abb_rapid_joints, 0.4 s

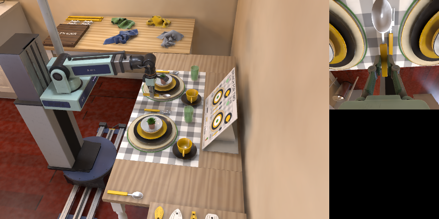R joints -4 95 23 23 -1 -95 6, 553 36 122, 0 -1 -100, -3 -100 1, 15. Torso joints 599. Camera 855 -1214 1181, -13 72 -68, 99 14 -4
MoveAbsJ [-4.4,94.5,23.3,23.3,-0.5,-94.8,6.1], vmax, fine, tool0;
g_MoveTo 14.9;
Set_torso [599.3];

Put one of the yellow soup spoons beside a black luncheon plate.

MoveAbsJ [-8.4,84.9,26.8,26.8,0.0,-84.8,9.3], vmax, fine, tool0;
g_MoveTo 0.1;
